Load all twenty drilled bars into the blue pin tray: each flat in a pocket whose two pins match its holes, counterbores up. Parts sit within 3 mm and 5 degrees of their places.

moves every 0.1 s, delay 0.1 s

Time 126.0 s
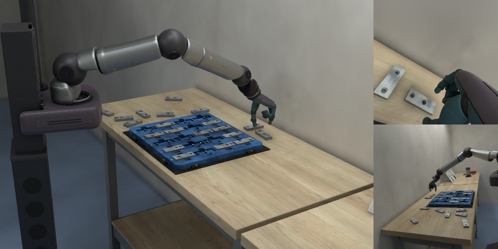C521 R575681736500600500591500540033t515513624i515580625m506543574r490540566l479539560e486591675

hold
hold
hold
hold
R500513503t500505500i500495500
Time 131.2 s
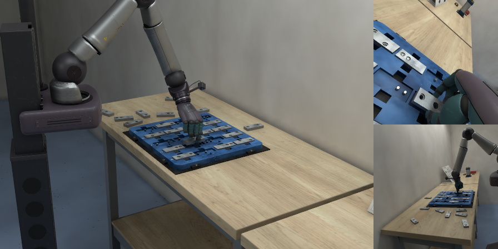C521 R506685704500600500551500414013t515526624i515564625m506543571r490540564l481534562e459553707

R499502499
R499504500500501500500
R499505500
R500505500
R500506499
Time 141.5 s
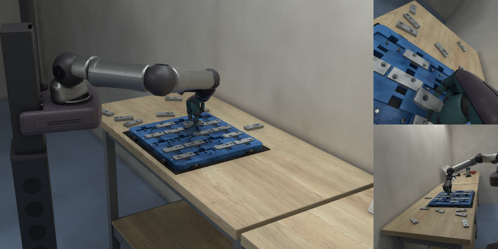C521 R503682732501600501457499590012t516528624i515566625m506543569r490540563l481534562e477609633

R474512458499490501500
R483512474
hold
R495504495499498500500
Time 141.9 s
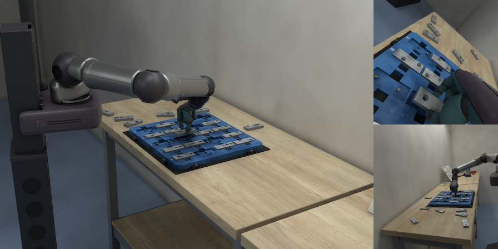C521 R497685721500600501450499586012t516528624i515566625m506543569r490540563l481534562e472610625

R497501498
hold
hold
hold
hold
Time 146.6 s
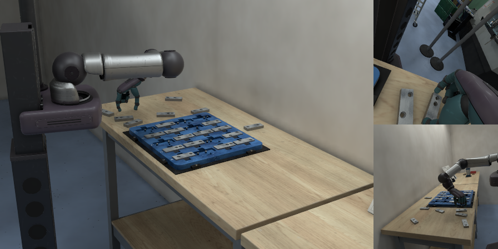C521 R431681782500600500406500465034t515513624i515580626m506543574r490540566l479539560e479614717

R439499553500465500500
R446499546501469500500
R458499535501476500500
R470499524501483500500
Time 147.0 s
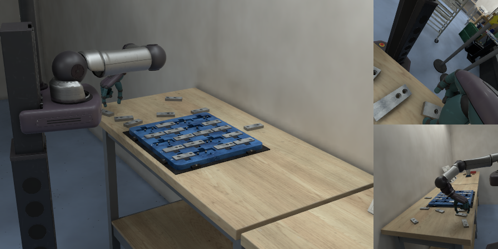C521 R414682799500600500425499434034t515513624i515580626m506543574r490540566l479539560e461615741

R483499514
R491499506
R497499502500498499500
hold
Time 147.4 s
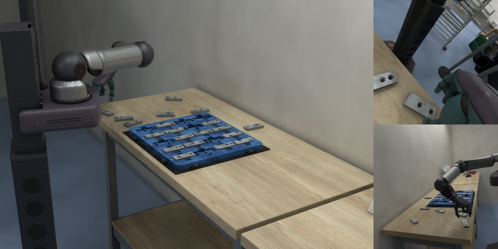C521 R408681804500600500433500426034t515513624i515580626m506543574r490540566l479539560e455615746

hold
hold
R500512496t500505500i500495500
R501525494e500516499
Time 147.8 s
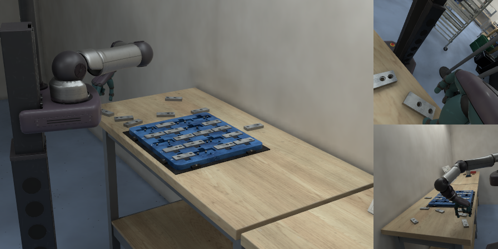C521 R408681804500600500433500426033t515513624i515580626m506543574r490540566l479539560e454615746

R501533493i500495500
R501532494501499500500t500504500i500494500
R501524496
R500516497t500504500i500494500
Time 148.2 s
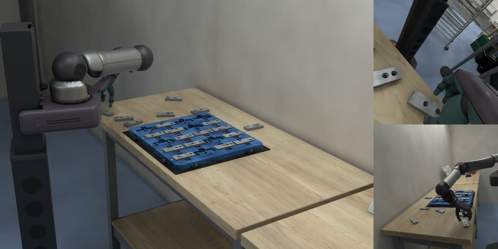C521 R408691802500600500434500425024t515519624i515573626m506543574r490540566l479539560e455620745

R500508498500500500500t500503500i500494500
R499504498t500504500i500494500
Rt500504500i500494500
R499500499t500504500i500499499
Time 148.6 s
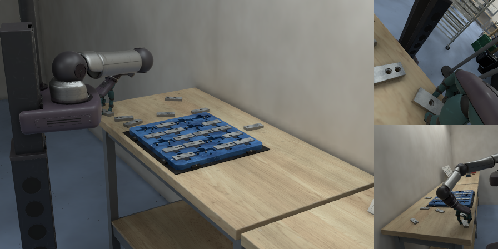C521 R408694802500600500434500425017t515523624i515567626m506543574r490540566l479539560e454621745

Rt500506499i501491498
Rt502523493i504475491m500500498r500500498l500501498
Rt504538484i507461481m500500497r500500497l501500497
Rt505542480i508458476m500500497l501500497
Rm500500497r500500498l503497501
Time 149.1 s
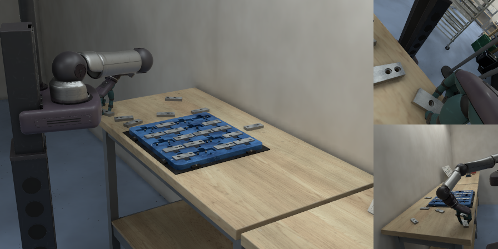C521 R408694802500600500434500425013t516525624i516564625m506543572r490540564l479539558e454621746

hold
Rl502497503
Rl502498503
Rl502498503
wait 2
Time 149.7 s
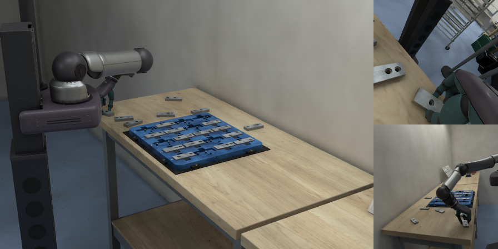C521 R408694802500600500434500425012t516527624i516565625m506543569r490540563l482534562e454621746

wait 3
R499494499
R500487498500501500500
R504477493500505500500
R509469487500510500500
R517468478500518500500e537487467
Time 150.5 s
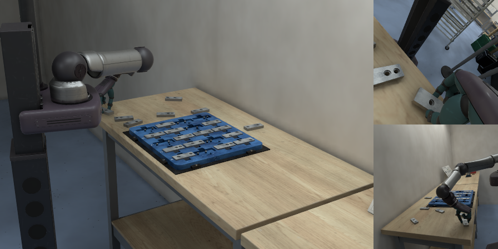C521 R409690801500600500432500427012t516527623i516565625m506543569r490540563l482534562e457618744

R524471469500526500500e547490453
R531480461500534501500
R535488455500539500500
R538495452500542500500
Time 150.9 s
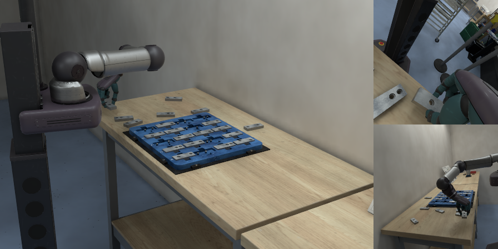C521 R416682793500600500415500447012t516527623i516565625m506543569r490540563l482534562e473615727

R538498450500543500500
R539499450500544501500e538495405
R539499449500544501500e529496404
R539499450500544501500
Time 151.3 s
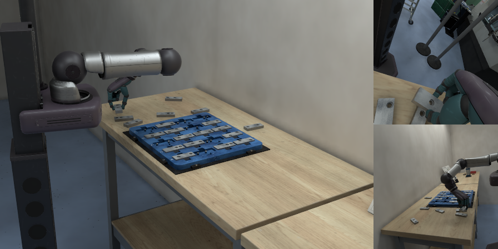C521 R429682778501600500400501490012t516527623i515565625m506543569r490540563l482534562e486613699

R539499450500544501500
R538499450500544501500
R539499450500543500500e495483406
R539499449500543500500
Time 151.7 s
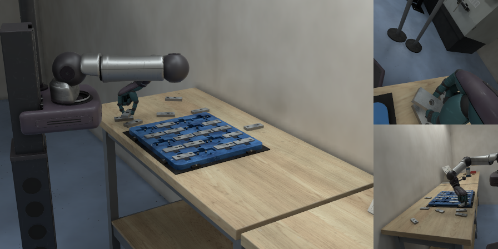C521 R439681765500600500405500531012t516527623i515565625m506543569r490540563l482534562e489610677

R538499450500543500500
R535501454500540500500
R531503460500535500500
R524508469500527500500e481487454
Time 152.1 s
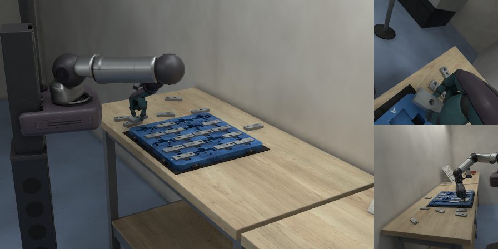C521 R453682749500600500431500573012t516527623i515565625m506543569r490540563l482534562e482602646

R517511478500519500500
R509510487500511500500
R504507493
hold
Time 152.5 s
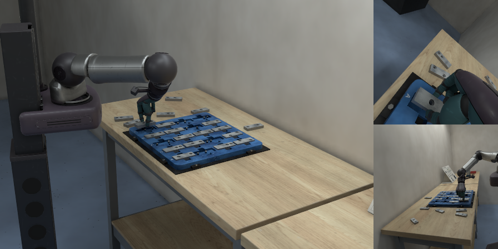C521 R458684742500600500447500585012t516527623i515565625m506543569r490540563l482534562e479600639

hold
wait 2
R500501500
R500503501
R500505501
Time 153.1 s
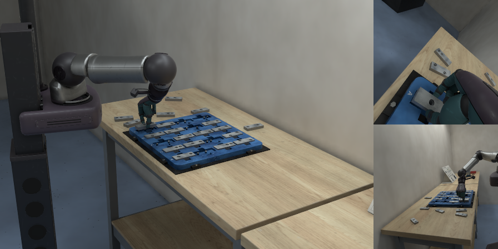C521 R458685742500600500448500586012t516527623i515565625m506543569r490540563l482534562e479600638

R500505501
R499506500
R499506500
R499507499
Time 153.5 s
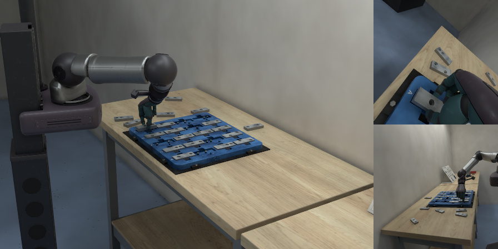C521 R458687742500600500448500586012t516527623i515565625m506543569r490540563l482534562e480601639

R499507499
R500506499
hold
hold
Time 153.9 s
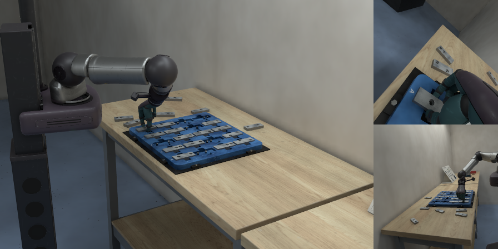C521 R458689742500600500448500586012t516527623i515565625m506543569r490540563l482534562e480603639

hold
hold
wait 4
R500501499t502521493i504476492l500500501
Rt500499500i500499500l500501500
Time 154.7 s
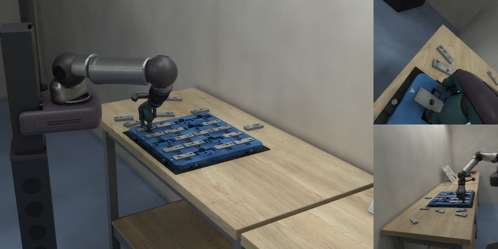C521 R459690742500600500448500586012t516527623i516565626m506543569r490540563l482534562e480603639

Rt500498500i500502500l501500500
R499499499t500496500i499504500l501500500
R499495499t500491500i500509499m500500501r500500501l500501500
R498489501t499486500i499515499m500500502r500500502
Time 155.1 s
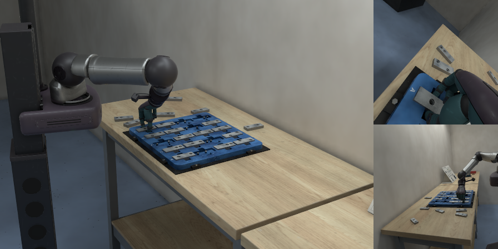C521 R459690742500600500448500586020t516523624i516571626m506543569r490540563l481534562e480603639

R496481506500499499500t499490501i499511500m500500504l499503498
R492477513500497500500t499491501r500500502l499502499
R486479525500494500500t500496500i500502500m500500503e510494524
R481484535500491500500t501500500i500499500l500501500e515499537
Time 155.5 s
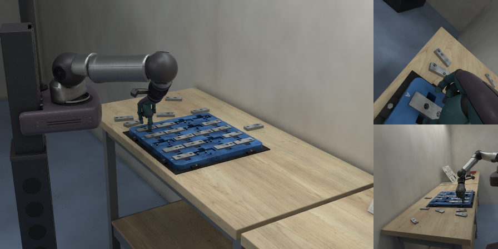C521 R458685744500600500447500585036t515512624i515582626m506543573r490540565l479537560e480600640

R475490546500489500500t500502500r500500501e519504552
R472494552500488500500l500501500
R472497551500488500500l500501500
R474498546501489500500l500501500
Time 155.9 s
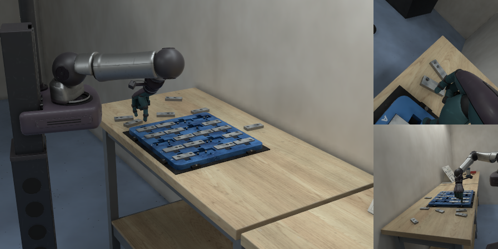C521 R450682759500600500437500577034t515513624i515581626m506543574r490541566l479538560e486600659

R480499535501491500500
R485499525501493500500l500501499
R491499514
hold
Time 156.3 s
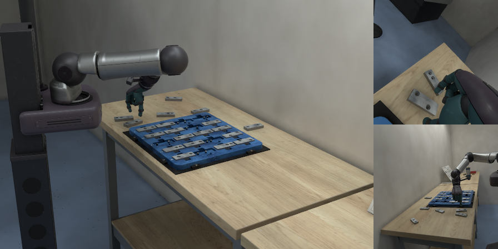C521 R445681769500600500430500572034t515513624i515581626m506543574r490541566l479539560e488602671

hold
hold
hold
R497513500t500505500i500495500e501509504
R494526501500501500500e502513507
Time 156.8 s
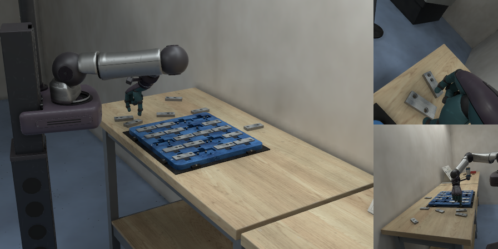C521 R444682770500600500430500571032t515514624i515580626m506543574r490541566l479539560e488602672

R493534501i500495500e502518510
R494533501t500504500i500494500e501518511
R496524500t500504500i500494500e501514506
R498515500i500494500
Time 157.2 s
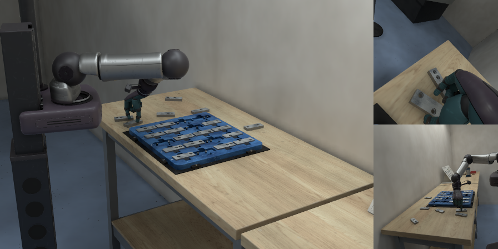C521 R442692771500600500431500572023t515520624i515572626m506543574r490541566l479539560e489607675

R499508499t500504500i500494500
Rt500504500i500494500
Rt500504500i500494500
Rt500504500i501493500
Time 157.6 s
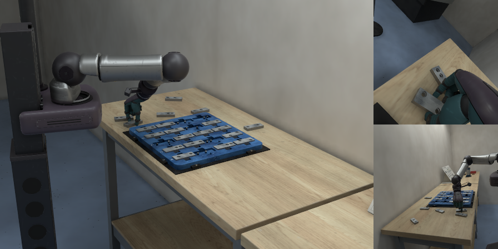C521 R442694771500600500431500572017t515524624i515567626m506543574r490541566l479539560e489609675

Rt500499500i501492500
Rt501516496i503482494m500500499r500500499l500500499
Rt503533488i506467485m500500497r500500497l500500497
Rt506546478i509458474l501500497
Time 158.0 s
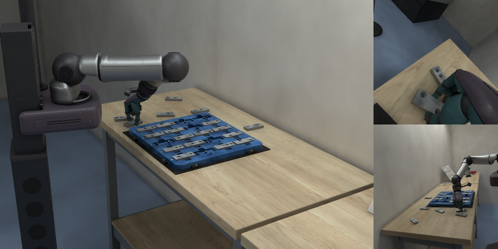C521 R442694771499600500431499572014t515525624i515563626m507543573r490541565l479539558e489609675

Ri508459476m500500497l503497501
hold
Rt505543479l502497503
Rl502498503
